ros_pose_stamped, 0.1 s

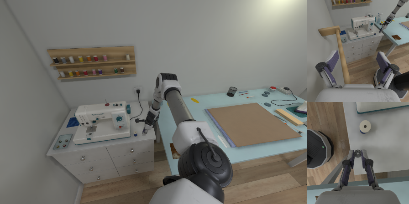R 493 -501 60, 26 22 -94, 64 -77 -1, 19. L 514 356 501, 41 -84 -35, -91 -42 -4, 96. Camera 104 -70 844, 44 -64 -63, -82 -57 0
right_pose: {position: {x: 0.4926, y: -0.5007, z: 0.0604}, orientation: {x: -0.926, y: -0.334, z: -0.162, w: 0.062}}
right_gripper: {position: 0.0186}
left_pose: {position: {x: 0.5140, y: 0.3556, z: 0.5007}, orientation: {x: 0.687, y: -0.449, z: 0.490, w: 0.294}}
left_gripper: {position: 0.0960}

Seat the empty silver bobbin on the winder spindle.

right_pose: {position: {x: 0.4949, y: -0.4975, z: 0.0687}, orientation: {x: -0.926, y: -0.334, z: -0.162, w: 0.062}}
right_gripper: {position: 0.0095}
left_pose: {position: {x: 0.5138, y: 0.3555, z: 0.5008}, orientation: {x: 0.687, y: -0.449, z: 0.490, w: 0.294}}
